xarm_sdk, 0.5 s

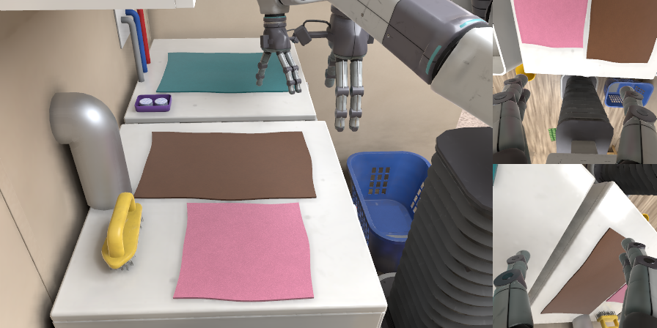R 548 -333 96, -4 27 -96, -58 78 24, 126, tips 0 -75 146, 12 74 147, -12 74 147. L 485 73 272, 0 0 -100, 0 -100 0, 126, tips 0 75 145, 12 -74 147, -12 -74 147. Camera 663 720 631, -2 -79 -61, -100 3 0
right.set_servo_cartesian([547.8, -333.2, 96.2, 165.8, 7.1, -145.3])
right.set_gripper_position(850)
right.move_thumb(0.0, -74.9, 145.6)
right.move_index(11.5, 73.6, 146.7)
right.move_middle(-11.5, 73.6, 146.7)
left.set_servo_cartesian([484.6, 72.9, 271.8, -179.9, 0.1, 0.0])
left.set_gripper_position(850)
left.move_thumb(0.0, 75.1, 145.4)
left.move_index(11.5, -74.1, 146.5)
left.move_middle(-11.5, -74.1, 146.5)

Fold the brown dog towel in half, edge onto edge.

right.set_servo_cartesian([574.0, -289.4, 114.9, 173.3, 4.1, -130.4])
left.set_servo_cartesian([484.7, 72.7, 272.5, -179.9, 0.1, 0.1])
